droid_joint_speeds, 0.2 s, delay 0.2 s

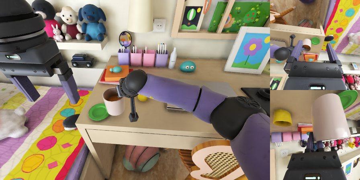R joints 87 9 -86 77 -127 57 -133, 496 87 119, 56 36 -75, -49 87 5, 7. L joints -8 137 41 114 -41 86 -134, 282 167 298, 0 0 -100, 0 100 0, 68. Torso joints 330. Camera 135 8 445, 76 6 -65, 8 -100 0

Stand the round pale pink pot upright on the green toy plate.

[-0.05, -0.76, -0.03, -1.07, 0.10, -0.24, -0.27, 1.00, 0.00, 0.01, 0.01, 0.00, 0.01, 0.00, 0.01, 0.00, 0.000]
